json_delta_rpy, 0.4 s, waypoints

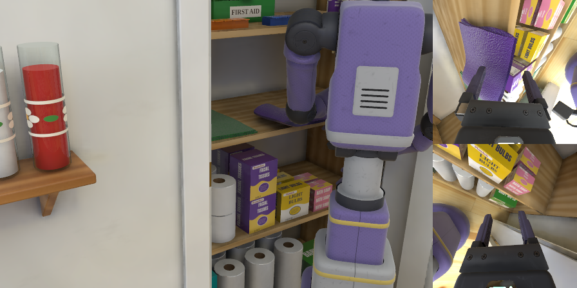R 324 27 729, 54 41 -74, 84 -24 48, 46. L 388 111 905, 47 48 -74, -52 -52 -67, 67. Camera -1143 120 1357, 92 20 -34, 22 -98 0

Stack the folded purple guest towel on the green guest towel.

{"right": {"position": {"x": 0.1, "y": 0.1, "z": 0.0}, "rotation": {"roll": 0.0, "pitch": 0.1, "yaw": -0.2}}, "left": {"position": {"x": 0.8, "y": 1.5, "z": -20.8}, "rotation": {"roll": -0.3, "pitch": 0.4, "yaw": 0.0}, "grip": 0.82}}
